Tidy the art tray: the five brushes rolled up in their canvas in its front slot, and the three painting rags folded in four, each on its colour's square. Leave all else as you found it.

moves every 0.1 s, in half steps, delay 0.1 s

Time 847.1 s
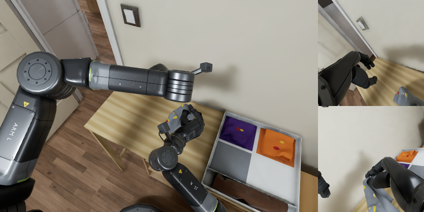C554 R523633340498531595599487506000t513539625i525549625m505550627r490543556l478542551e545660244 L498615356497596529548527416029t515475624i524431625m506431625r490460566l479461560e434567321

R514486493478480497500 L482492509501518491500
R512486491480480497500 L484492508501518491500
R512486491480480497500 L484494508503516490500
R514486493480480497500 L483494506503516490500
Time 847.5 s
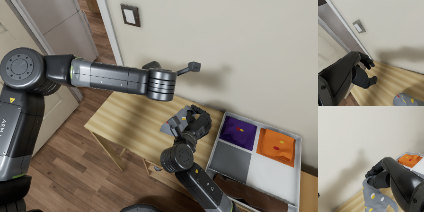C554 R526631339485546588597488523000t513539625i525549625m505550627r490543556l478542551e553655242 L495614359507595530538525411029t515475624i524431625m506431625r490460566l479461560e423566324

R514486493480480497500e537464495 L483494506501516491500
R514484493479480495500 L482496504501516491500
R512484493479480495500 L483502500500514487500
R509484495481480494500 L482508496498512484500e450508508
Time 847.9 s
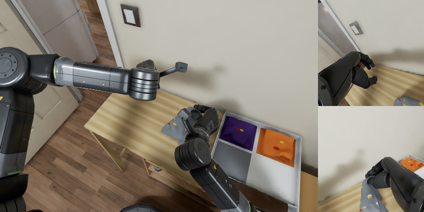C554 R529629337475559576592489539000t513539625i525549625m505550627r490543556l478542551e560648241 L492613360517594530529524407029t515475624i524431625m506431625r490460566l479461560e413567326

R504484494484478491500 L478514493496508482500
R503482497487478488500 L477516489496508482500
R501484497488478485500 L479520488496508484500
R500482500490478484500 L481518490496506484500
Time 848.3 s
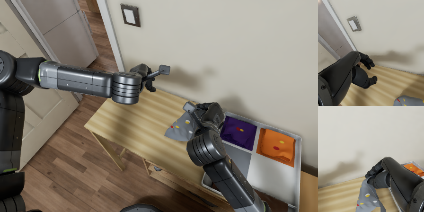C554 R530626336468570564583488554000t513539625i525549625m505550627r490543556l478542551e565641241 L488617358531591526525518405029t515475624i524431625m506431625r490460566l479461560e402570327

R500482500490478484500 L483518489496506482500
R500482500489478487500 L483518489496508482500
R499482498489476487500 L481518490496508482500
R500482500490476484500 L481518490496508482500
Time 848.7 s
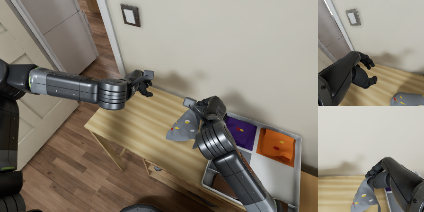C554 R530623336467578553571484568000t513539625i524549625m505550627r490543556l478542551e568635241 L485621356544587521522512403029t515475624i524431625m506431625r490460566l479461560e392576328

R498482501490478484500 L481518490496506482500
R498482501490478484500 L481518490494506483500
R497482499488478485500 L483518489494508483500
R497482499489478487500 L483518489496508482500
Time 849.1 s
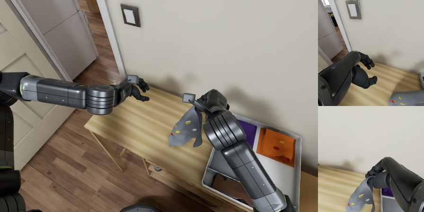C554 R529620336468586541556483581000t513539625i524549625m505550627r490543556l478542551e569629243 L482625354556581516518506402029t515475624i524431625m506431625r490460566l479461560e382582328

R497482499491478486500 L481516490496508482500
R499482498490478484500 L481518488496506482500
R497482499490476484500 L484518486496504482500e464524488
R497484499491476486500 L491518482496500482500e471518491
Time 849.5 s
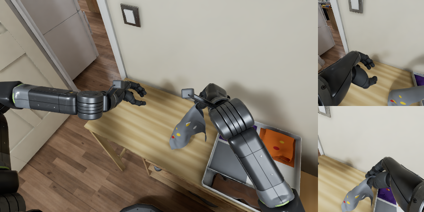C554 R529617336472592528540484590000t513539625i524549625m505550627r490543556l478542551e570622246 L478629352567574510514501401029t515475624i524431625m506431625r490460566l479461560e372589326

R497484499494474489500 L500516477494496483500
R496484499497474492500 L507516472495492485500
R494484502500472494500 L511514471495490485500
R494486502502472493500e501486502 L512516468495490485500
